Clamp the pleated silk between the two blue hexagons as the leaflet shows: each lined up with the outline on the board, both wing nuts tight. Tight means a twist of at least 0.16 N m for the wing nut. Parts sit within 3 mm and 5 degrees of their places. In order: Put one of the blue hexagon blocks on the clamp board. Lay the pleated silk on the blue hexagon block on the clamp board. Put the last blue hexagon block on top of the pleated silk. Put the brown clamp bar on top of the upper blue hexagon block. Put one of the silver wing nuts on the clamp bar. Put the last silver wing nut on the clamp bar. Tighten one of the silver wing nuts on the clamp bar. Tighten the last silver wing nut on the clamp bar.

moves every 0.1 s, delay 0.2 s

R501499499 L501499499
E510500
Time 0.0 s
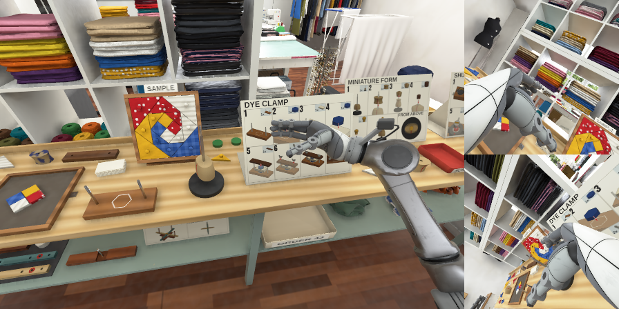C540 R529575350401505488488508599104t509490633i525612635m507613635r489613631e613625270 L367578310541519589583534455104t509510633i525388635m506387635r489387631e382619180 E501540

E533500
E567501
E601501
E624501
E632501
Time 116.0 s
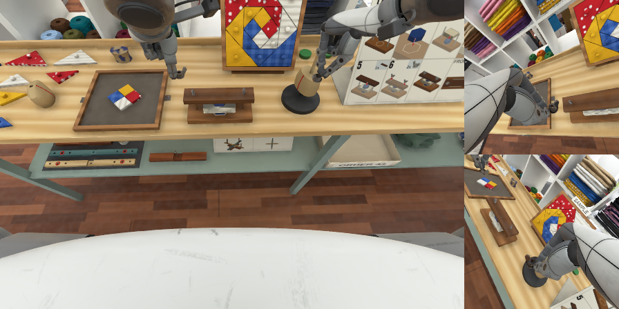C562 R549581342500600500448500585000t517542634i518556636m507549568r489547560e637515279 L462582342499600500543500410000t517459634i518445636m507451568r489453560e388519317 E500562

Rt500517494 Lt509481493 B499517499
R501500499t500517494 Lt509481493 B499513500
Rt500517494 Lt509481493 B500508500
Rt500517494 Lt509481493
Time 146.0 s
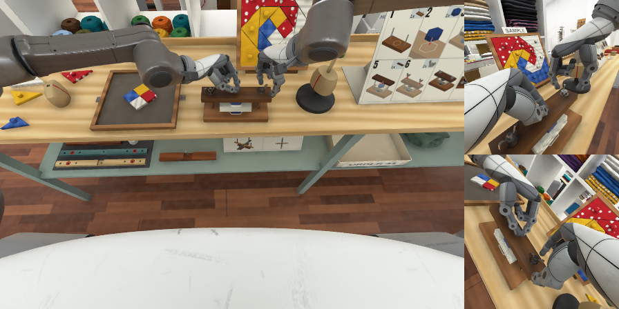C562 R521608357500600500451500587024t514523634i517579635m507547580r489543571e613526313 L499611359558581492454524415000t518452632i518441634m507453576r489456568e378560313 E500562

Lt500493498i502512496m500500497r500499497
Lt500494498i502511496m500500497r500499497
Lt500494498m500500497r500499497
Lt498510503i500498501m499500509r500502507
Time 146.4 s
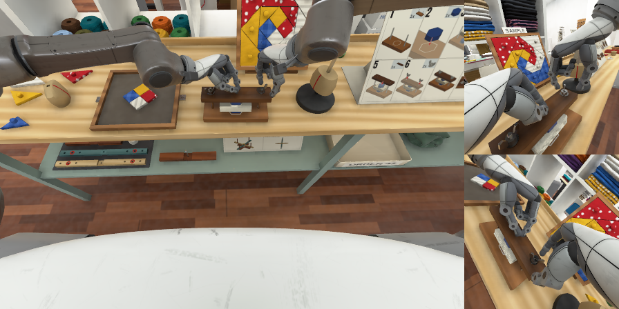C562 R521608357500600500451500587024t514523634i517579635m507547580r489543571e613526313 L499611359558581492454525415000t518452632i518441635m507453572r489456564e378560313 E500562

Lt498511504
R503500499 Lt498513504
R508500499 Lt498514504r500499503
R512500496 Lt497515504r500499502
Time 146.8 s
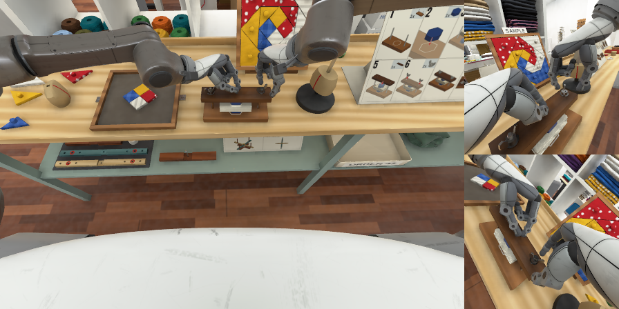C562 R521608357500600500451500587024t514523634i517579635m507547580r489543571e613526313 L499611359558581492454525415000t518452632i518439636m507453578r489457568e378560313 E500562

R513499492 Lt497516504
R510500486499500500500 Lt497517504
R505500481 Lt497518504
R497500479i500496500 Lt497519504
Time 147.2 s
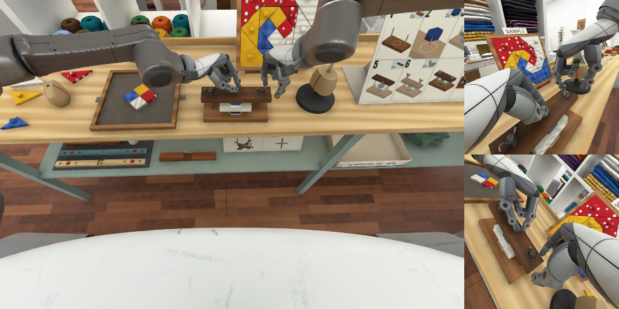C562 R526608355500600501451499587025t514523634i516581635m507547580r489543571e617526310 L499611359558581492454525415000t518454633i518438636m506453580r489457571e378560313 E500562

R489500482 Lt497520504
R482500489i500494500 Lt496521504
R478499497 Lt496522504
R479499505i501495500 Lt496522504
